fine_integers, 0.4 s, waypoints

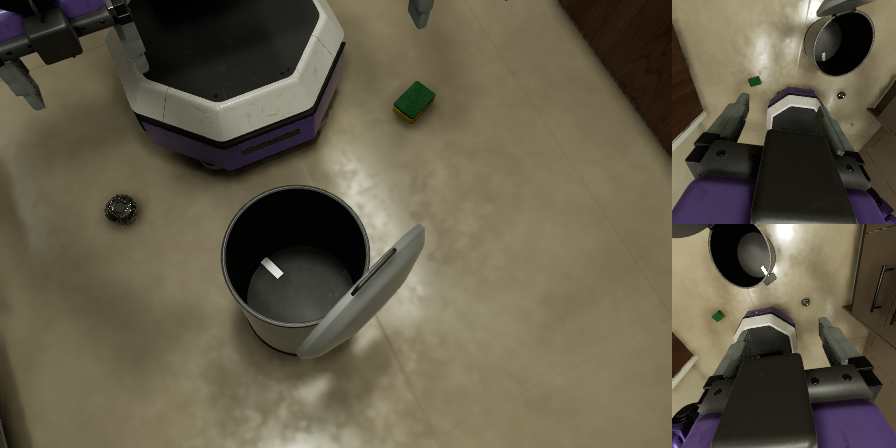R 462 -227 787, 0 0 -100, 0 -100 0, 94. L 522 163 779, -2 1 -100, -5 -100 -1, 94. Camera 862 -158 1278, -30 17 -94, 42 91 3
46151,-22667,78686,-31408,0,-1,9400,52219,16349,77899,-31324,779,297,9400

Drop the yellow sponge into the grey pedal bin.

46155,-22648,78692,-31414,1,0,9400,48044,20141,63360,-30867,3799,1352,9400
